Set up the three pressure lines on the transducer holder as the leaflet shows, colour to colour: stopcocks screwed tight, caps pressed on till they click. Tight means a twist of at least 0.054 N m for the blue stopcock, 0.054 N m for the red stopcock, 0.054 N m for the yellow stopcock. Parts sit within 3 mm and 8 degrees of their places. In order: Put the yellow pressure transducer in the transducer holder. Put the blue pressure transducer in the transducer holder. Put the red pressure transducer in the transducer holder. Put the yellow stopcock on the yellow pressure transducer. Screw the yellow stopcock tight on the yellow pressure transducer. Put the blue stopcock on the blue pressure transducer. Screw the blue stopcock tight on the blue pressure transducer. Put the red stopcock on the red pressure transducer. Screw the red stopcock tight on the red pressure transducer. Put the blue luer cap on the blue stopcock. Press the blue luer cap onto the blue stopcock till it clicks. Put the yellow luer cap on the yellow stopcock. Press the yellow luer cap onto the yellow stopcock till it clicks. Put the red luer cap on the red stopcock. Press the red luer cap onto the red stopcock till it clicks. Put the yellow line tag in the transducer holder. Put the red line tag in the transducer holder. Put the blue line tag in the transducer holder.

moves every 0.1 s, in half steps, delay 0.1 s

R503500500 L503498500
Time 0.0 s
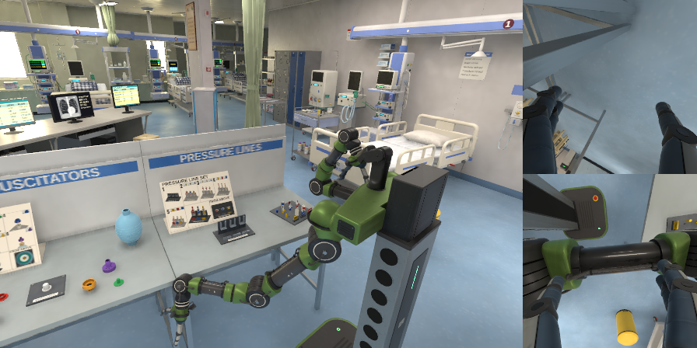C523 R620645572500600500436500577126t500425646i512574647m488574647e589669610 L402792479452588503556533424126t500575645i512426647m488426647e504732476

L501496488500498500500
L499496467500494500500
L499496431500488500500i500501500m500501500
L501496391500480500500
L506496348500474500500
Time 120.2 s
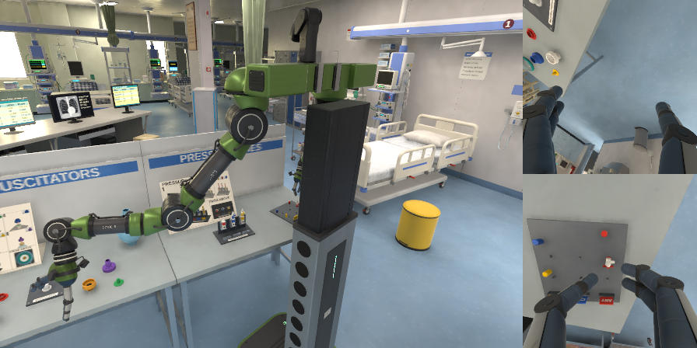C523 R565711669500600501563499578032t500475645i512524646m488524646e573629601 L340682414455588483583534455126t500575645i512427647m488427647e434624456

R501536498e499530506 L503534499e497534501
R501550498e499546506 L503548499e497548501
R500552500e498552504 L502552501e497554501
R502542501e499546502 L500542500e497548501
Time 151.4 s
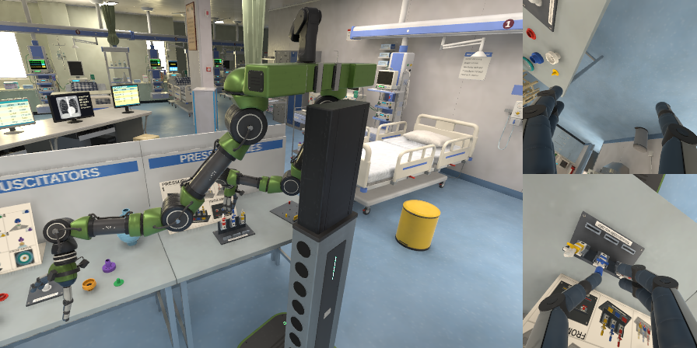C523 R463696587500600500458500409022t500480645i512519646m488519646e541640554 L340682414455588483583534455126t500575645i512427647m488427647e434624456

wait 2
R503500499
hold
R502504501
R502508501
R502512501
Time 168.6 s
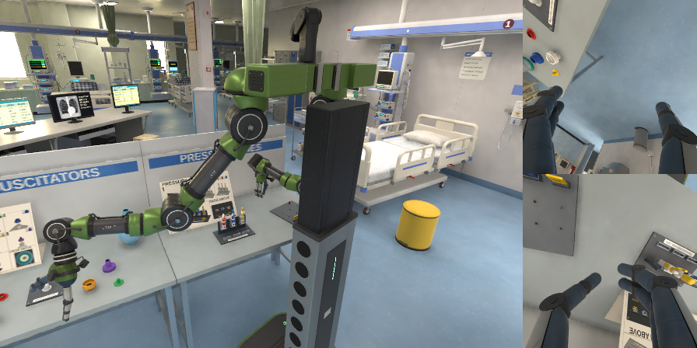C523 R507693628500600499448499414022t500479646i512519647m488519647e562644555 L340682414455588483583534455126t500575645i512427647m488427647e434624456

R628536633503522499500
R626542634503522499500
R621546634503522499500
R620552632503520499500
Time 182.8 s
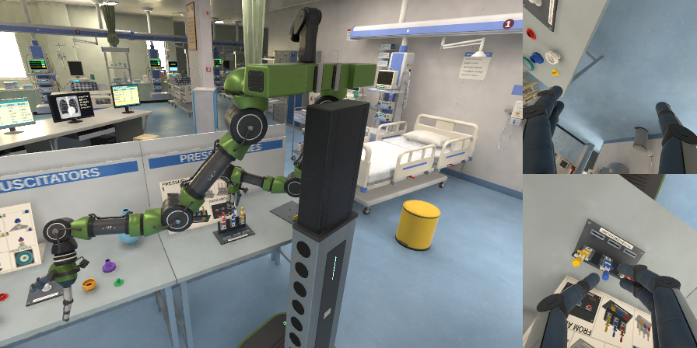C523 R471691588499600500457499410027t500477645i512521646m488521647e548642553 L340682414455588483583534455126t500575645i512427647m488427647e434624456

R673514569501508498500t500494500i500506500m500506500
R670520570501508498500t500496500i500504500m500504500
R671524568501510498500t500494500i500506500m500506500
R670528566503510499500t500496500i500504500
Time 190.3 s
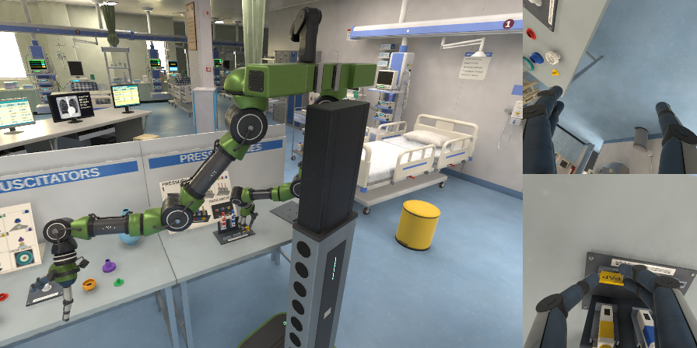C523 R485726588499600499430498428028t500477645i512520646m488525647e553643553 L340682414455588483583534455126t500575645i512427647m488427647e434624456

hold
Rt500504499i500501500m500493498
Rt500502499m500494498
Rt500501500i500503501
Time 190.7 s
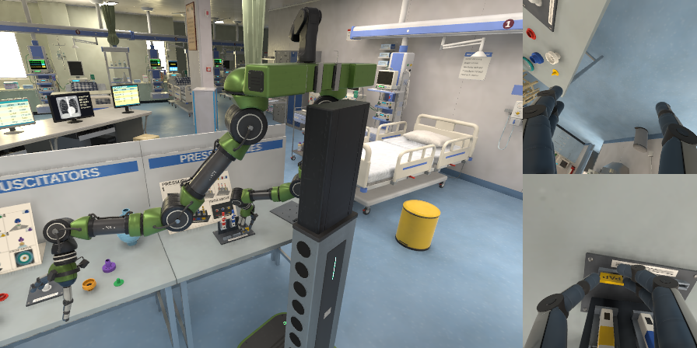C523 R485728588498600499430498428026t500478645i512518646m488525647e552643553 L340682414455588483583534455126t500575645i512427647m488427647e434624456

Rm500495499
Ri500501500m500496499
Rt500501500i500499500m500499500
Rt500500499i500499499m500501500
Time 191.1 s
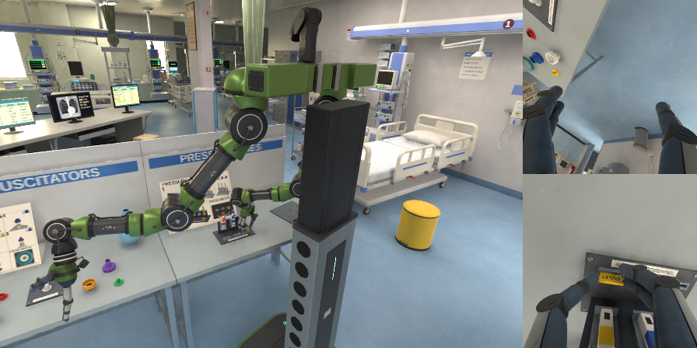C523 R485728588498600499430498428029t500476646i512520646m488525647e552643553 L340682414455588483583534455126t500575645i512427647m488427647e434624456

Rt500498500i500501500m500502500
Rt500497500i500503500m500503500
Rt500496500i500504500m500503500
Ri500505500m500502500
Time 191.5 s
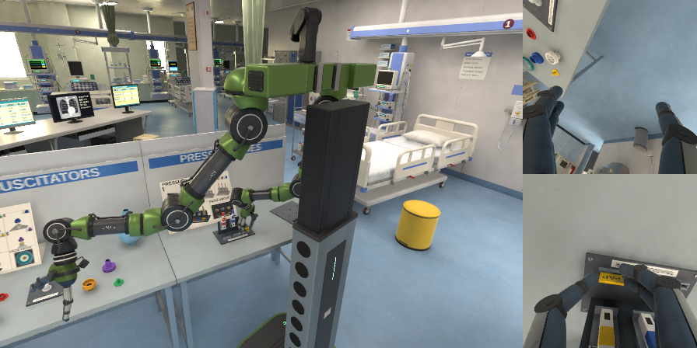C523 R485728588498600499430498428033t500474645i512521646m488527647e552643553 L340682414455588483583534455126t500575645i512427647m488427647e434624456

Ri500505500m500500499
hold
Rm500499500
hold
hold
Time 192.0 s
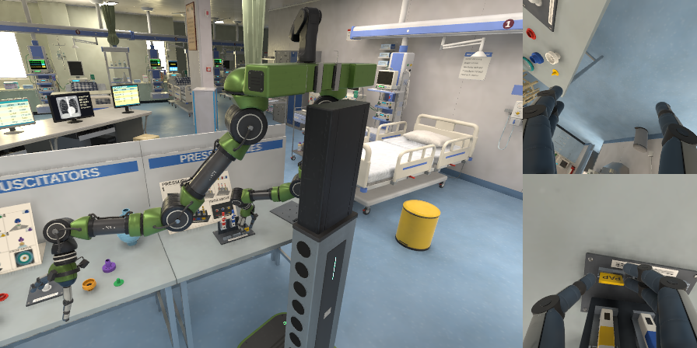C523 R485728588498600499430498428038t500472645i512527646m488528647e552643553 L340682414455588483583534455126t500575645i512427647m488427647e434624456

R503482499
R506468501
R522456509
R543452522
R574456540500498500500
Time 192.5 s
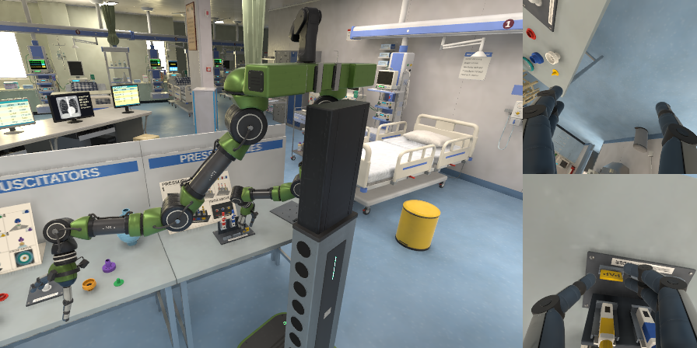C523 R485724588498600499430498428038t500472645i512527646m488528647e554643553 L340682414455588483583534455126t500575645i512427647m488427647e434624456

R599462558t500499500i500501501m500501500
R624470572502496501500
R639476581502494501500t500498500i500503500m500502500
R648482582504492502500i500502500
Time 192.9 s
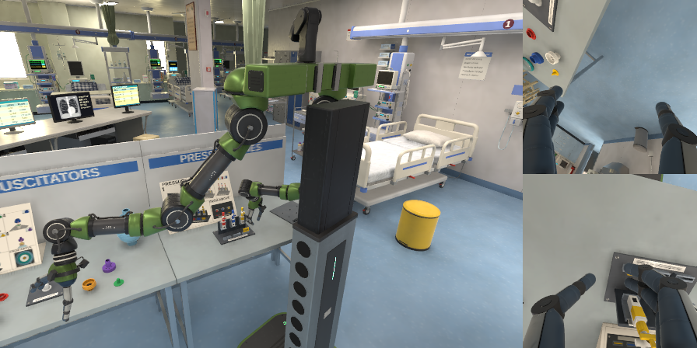C523 R498718596498600498431497428039t500471645i512528647m488528647e565645550 L340682414455588483583534455126t500575645i512427647m488427647e434624456

R653486585506490502500t500497500i500503500m500503500
R654492587506490501500m500502500
R657496591506488501500t500498500i500502500m500502500
R658498593506488501500
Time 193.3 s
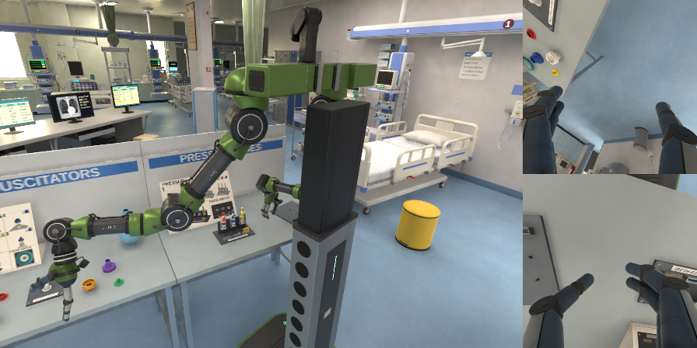C523 R520716609497600499434497425045t500468645i512530647m488531647e578645543 L340682414455588483583534455126t500575645i512427647m488427647e434624456

R658498593506488501500
R657498591508490501500
R655498590506490501500
R653502589507490499500
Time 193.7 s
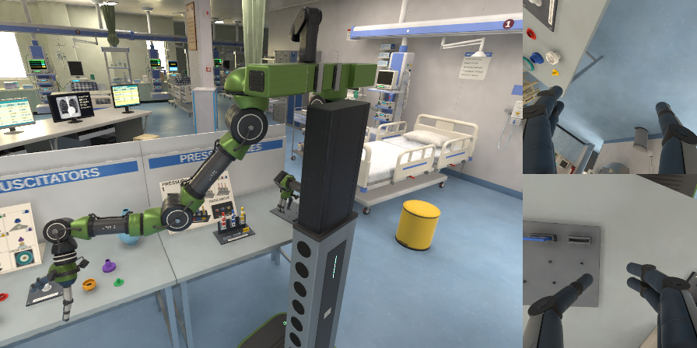C523 R544715623495600501439498421046t500468645i512532647m488531647e579644535 L340682414455588483583534455126t500575645i512427647m488427647e434624456

R651506590507490499500
R649512589
R647516584504494500500
R629522575504496500500
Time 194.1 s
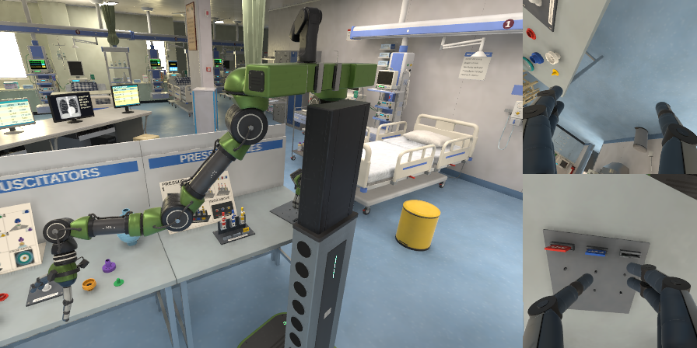C523 R566716636495600503443500418047t500468645i512532647m488531647e573644536 L340682414455588483583534455126t500575645i512427647m488427647e434624456

R605528560
R570532541
R540530524
R518522510
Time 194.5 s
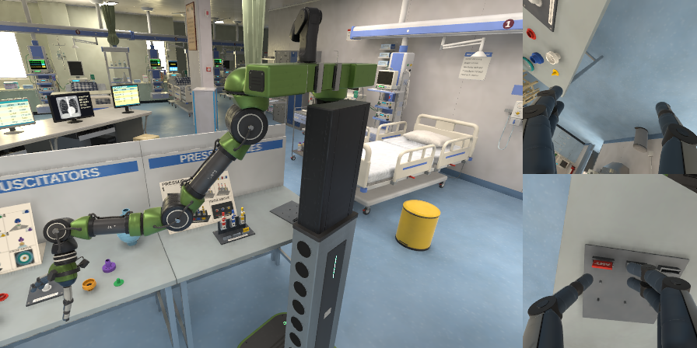C523 R583720646494600504445500417047t500468645i512532647m488531647e571645545 L340682414455588483583534455126t500575645i512427647m488427647e434624456

R507514503
hold
hold
hold
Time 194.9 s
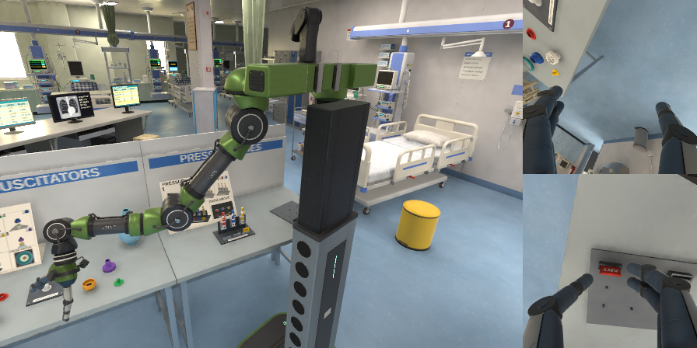C523 R585722647495600505445501417047t500468645i512532647m488531647e571645547 L340682414455588483583534455126t500575645i512427647m488427647e434624456

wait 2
R504512502
R504520500t500503500i500496500m500497500
R504528502i500497500
R502528501i500497500m500497500
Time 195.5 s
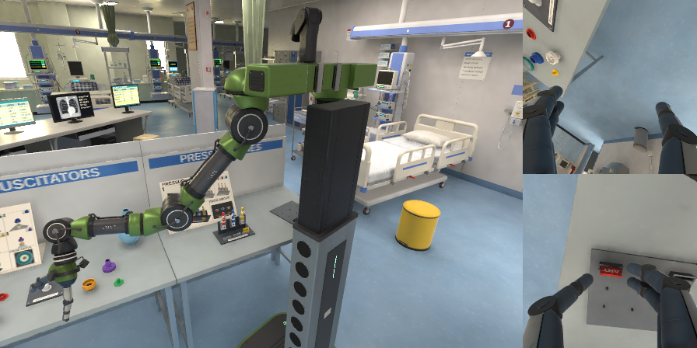C523 R585724648495600505445501417046t500468645i512531647m488531647e571645547 L340682414455588483583534455126t500575645i512427647m488427647e434624456

R502522501t500505500i500495500m500495500
R502516501i500495500m500495500
Rt500505500i500495500m500494500
Rt500501500i500499500m500498500
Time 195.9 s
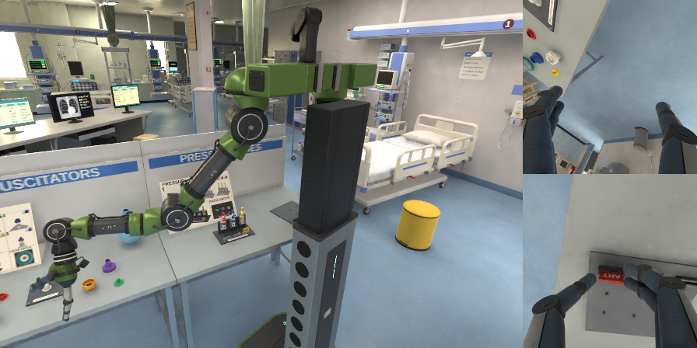C523 R585728648495600505445501417035t500473645i512526647m488526647e571645549 L340682414455588483583534455126t500575645i512427647m488427647e434624456

Rt500503499i500497499m500496499
Rt500503499
hold
hold
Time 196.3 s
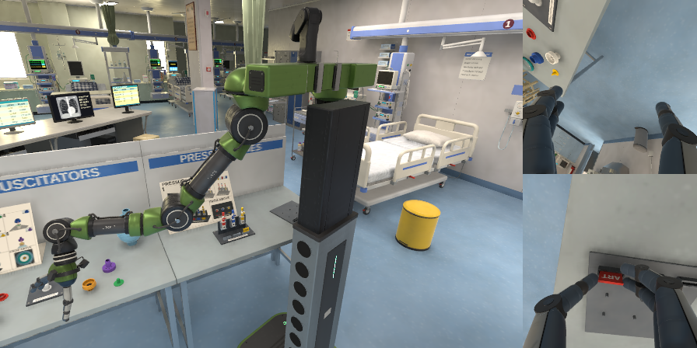C523 R585728648495600505445501417030t500476645i512522646m488524647e571645549 L340682414455588483583534455126t500575645i512427647m488427647e434624456

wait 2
Rm500496499
hold
Ri500499500
Rt500503500
hold
Ri500499500
R503498499t500503499m500495499
R503484499t500504499i500499500
R500466496i500499500m500494499
R484446487
R460436472i500499500
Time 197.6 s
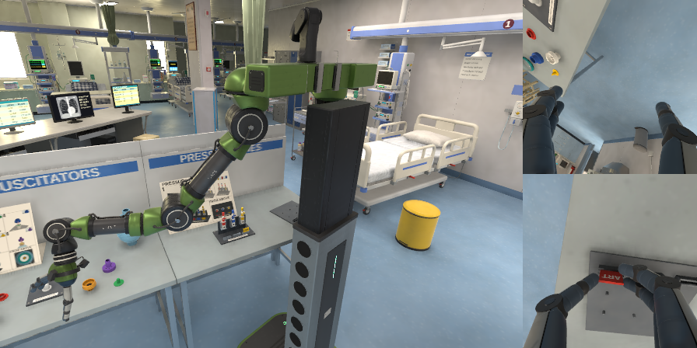C523 R585726648495600505445501417028t500476645i512520646m488525647e571645548 L340682414455588483583534455126t500575645i512427647m488427647e434624456

R426432453
R396436434500502500500
R371446421500504500500t500505499i500499500m500493498
R357456413499506502500
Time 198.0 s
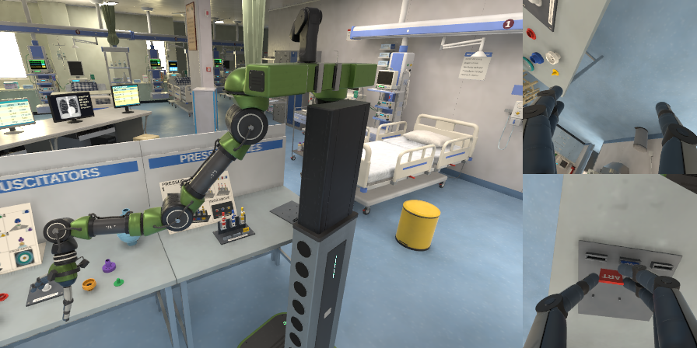C523 R576716642495600505445502417028t500476645i512519646m488525647e571645540 L340682414455588483583534455126t500575645i512427647m488427647e434624456

R351468411499506502500i500499500m500492498
R350478408499508502500m500493498
R350484408499508502500t500504499
R350488408499510502500t500503499i500501500m500494499
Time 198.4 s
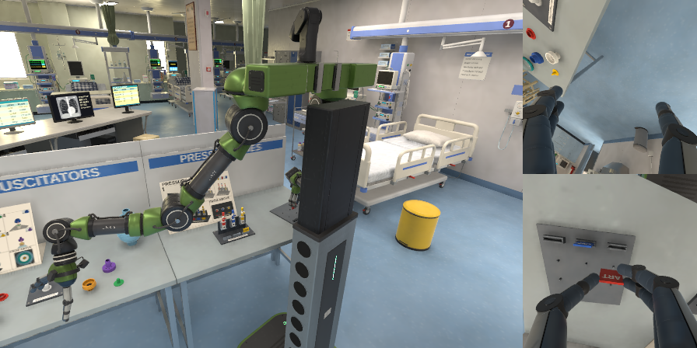C523 R554710629496600506442502418027t500477645i512518646m488524647e578643532 L340682414455588483583534455126t500575645i512427647m488427647e434624456

R350490408499510502500
R352494409499510502500
R353498407497510501500
R353502407497510501500m500493498
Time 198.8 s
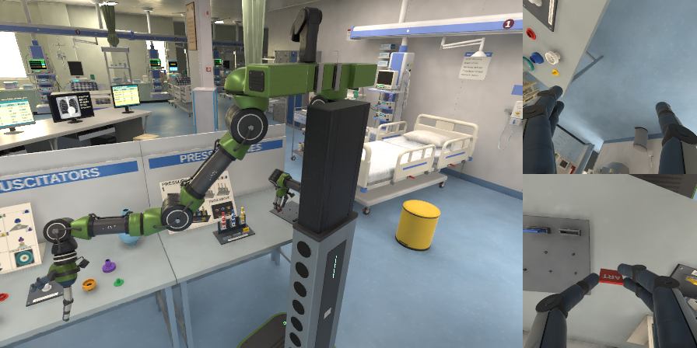C523 R531709615496600507438503422028t500477645i512519646m488525647e582644537 L340682414455588483583534455126t500575645i512427647m488427647e434624456

R352504409497510503500t500504499i500499500
R351506411497510503500
R347508409497510501500
R346510408497508501500
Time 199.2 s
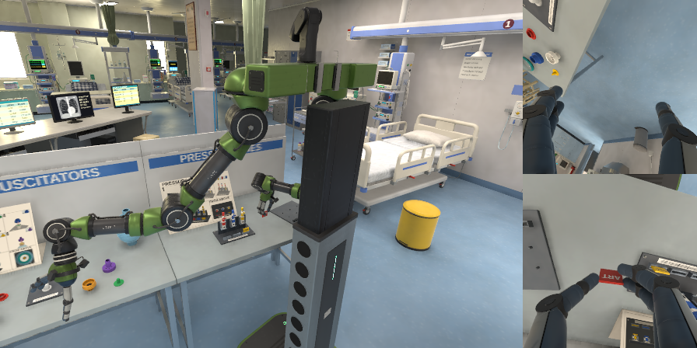C523 R508709601496600507434502425027t500477645i512519646m488524647e576645546 L340682414455588483583534455126t500575645i512427647m488427647e434624456

R345512406497508501500
R346516406497506501500
R347522409497506501500
R354530414
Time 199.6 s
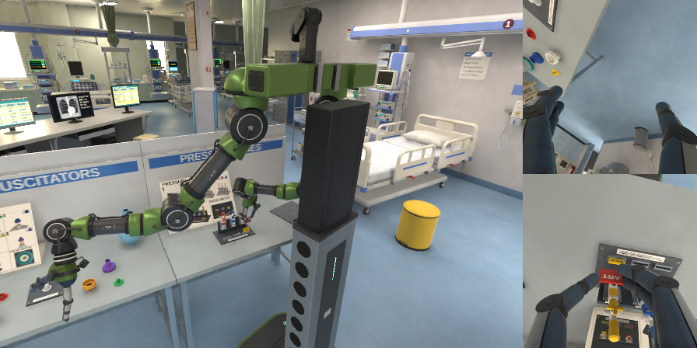C523 R484711587496600507431502428027t500477645i512518646m488524647e558644551 L340682414455588483583534455126t500575645i512427647m488427647e434624456

R373542424497504501500t500503499i500501500m500494498
R400550438
R438548461
R468540478t500505499i500499500m500493498
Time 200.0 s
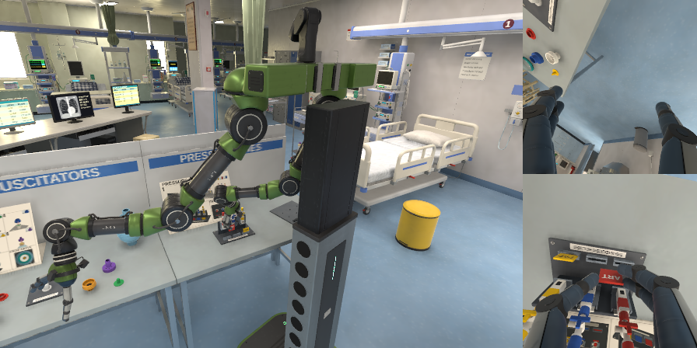C523 R464717575497600506429502430028t500476645i512519646m488524647e536638551 L340683414455588483583534455126t500575645i512427647m488427647e434624456

R491528492t500506499
R499516497
hold
R502502501t500504499
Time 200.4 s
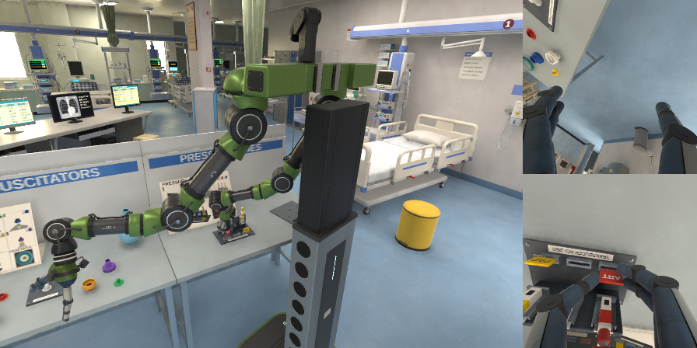C523 R459723573497600506429502430027t500477645i512518646m488525647e529635551 L340682414455588483583534455126t500575645i512427647m488427647e434624456

Rt500503499m500493499
Ri500501500m500494499
Rt500502499
hold
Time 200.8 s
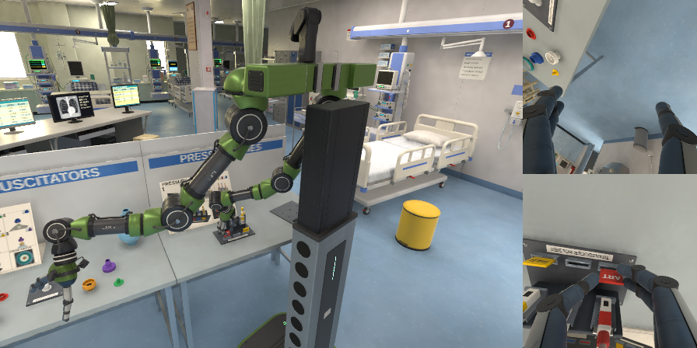C523 R459723573496600505429501430027t500477645i512518646m488525647e529635551 L340682414455588483583534455126t500575645i512427647m488427647e434624456

hold
Rt500505499i500499500m500493498
Rt500506499m500492498
R504502502
R506506502501500503500
R506510502t500504499m500493498
R506512502t500503499i500501500m500494498
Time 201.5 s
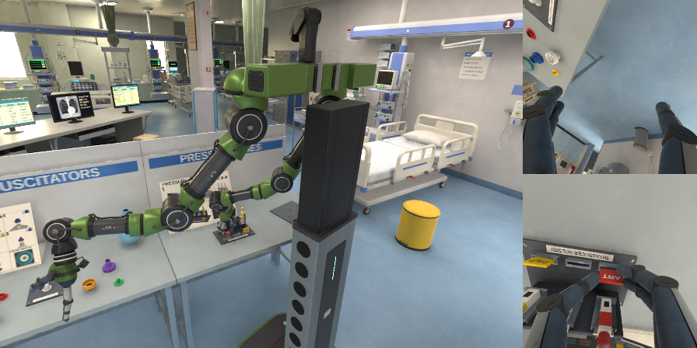C523 R459724573496600505429501430027t500477645i512518646m488524647e529635551 L340682414455588483583534455126t500575645i512427647m488427647e434624456

R504514500m500495499
R504514500t500502500
R503516499m500494498
R504516500t500504499m500493498
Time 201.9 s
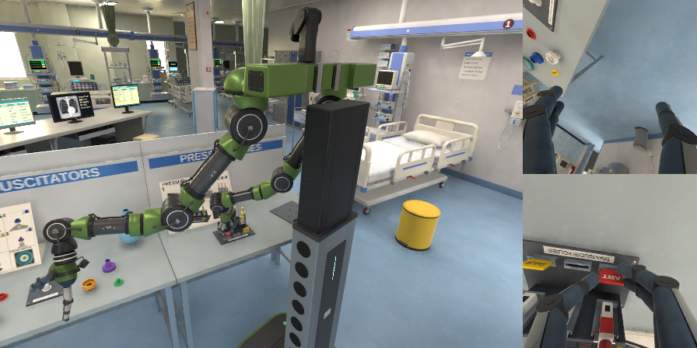C523 R460726573495600506429501430028t500477645i512519646m488525647e529635551 L340682414455588483583534455126t500575645i512427647m488427647e434624456

hold
R504506500t500504499m500495499
hold
hold
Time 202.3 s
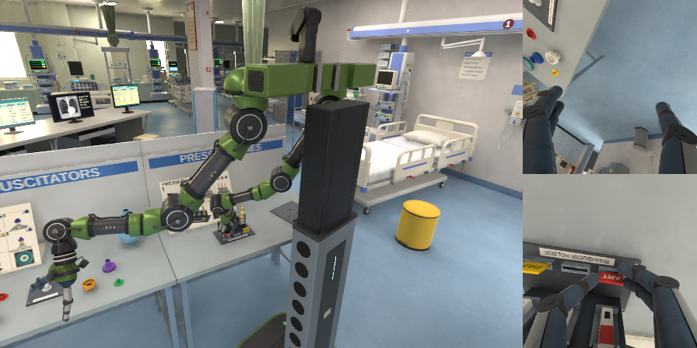C523 R460728573495600506429501430028t500477645i512519646m488525647e528634551 L340682414455588483583534455126t500575645i512427647m488427647e434624456

hold
Rt500503499m500495499
Rt500501500m500498500
Rt500499500i500501500m500501500
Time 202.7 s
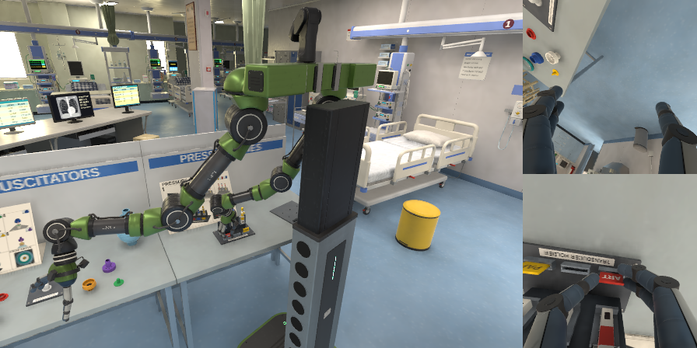C523 R460728573495600506429501430027t500477645i512519646m488525647e528634551 L340682414455588483583534455126t500575645i512427647m488427647e434624456

Rt500498500i500502500m500502500
R503498499t500496500i500504500m500503500
Rt500496500i500504500m500503500
Ri500504500
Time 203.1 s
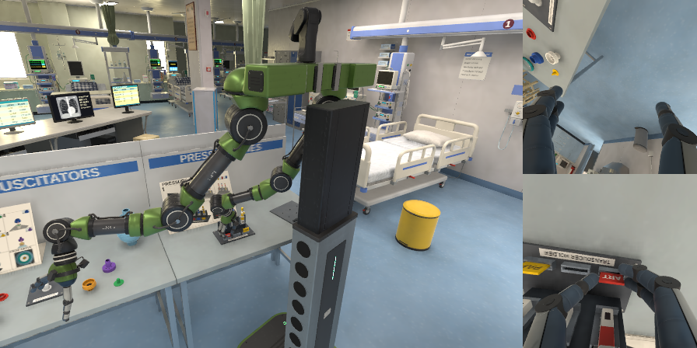C523 R460728573495600506429501430032t500475645i512521646m488527647e528634551 L340682414455588483583534455126t500575645i512427647m488427647e434624456

Ri500504500m500499499
Ri500504501
R502498501
hold
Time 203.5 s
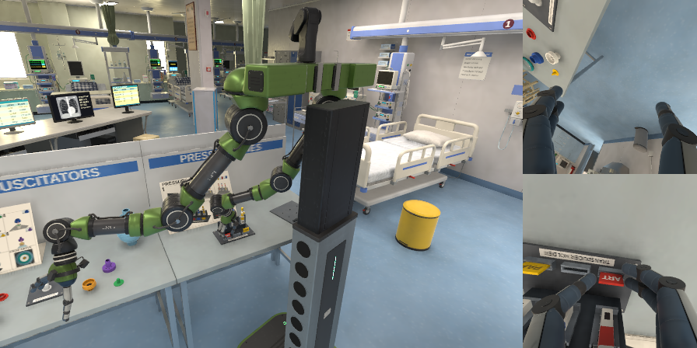C523 R460728573495600506429501430037t500472645i512525646m488528646e528634551 L340682414455588483583534455126t500575645i512427647m488427647e434624456

hold
R504484502
R506468502
R520456509
R542452520
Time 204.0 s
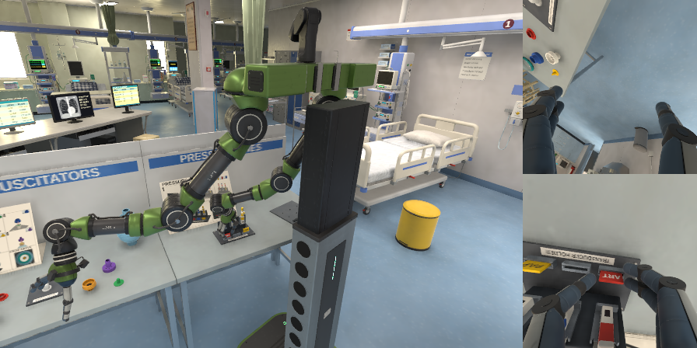C523 R460726573495600506429501430038t500472645i512527647m488527646e529635551 L340682414455588483583534455126t500575645i512427647m488427647e434624456

R572456539
R601464558t500499500i500501500m500501500
R626472571500496500500
R644476576501494498500t500498500i500502500m500502500
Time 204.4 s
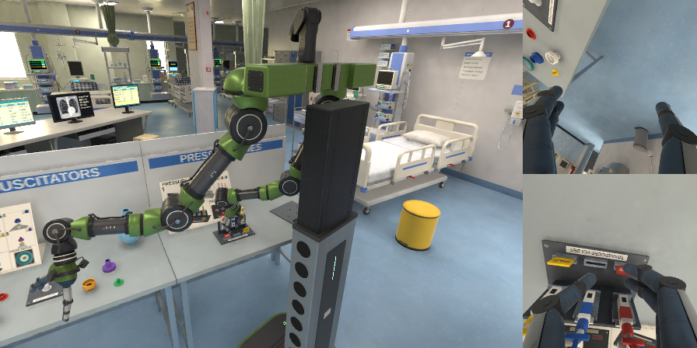C523 R468720578495600506429501430038t500472645i512527647m488528646e541640552 L340682414455588483583534455126t500575645i512427647m488427647e434624456

R651482579501492498500i500502500
R653484580501492498500t500498500i500503500m500502500
R654488583503492499500t500498500
R654490583503490499500t500498500i500502500m500502500
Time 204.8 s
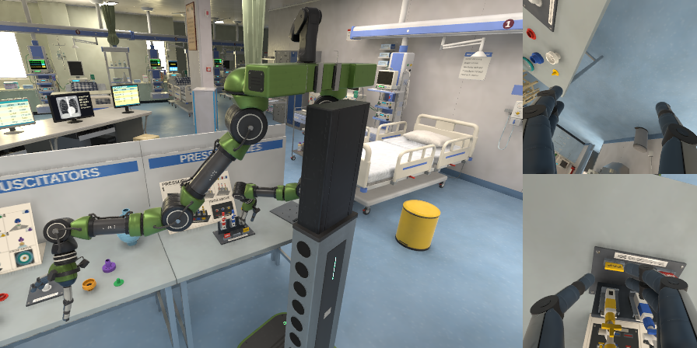C523 R490717590495600505431500427042t500470645i512529647m488529646e562644551 L340682414455588483583534455126t500575645i512427647m488427647e434624456

R656492584503488499500t500498500
R658492583503488499500i500502500m500502500
R658494583503488499500
R656494584503488499500t500499500i500501500
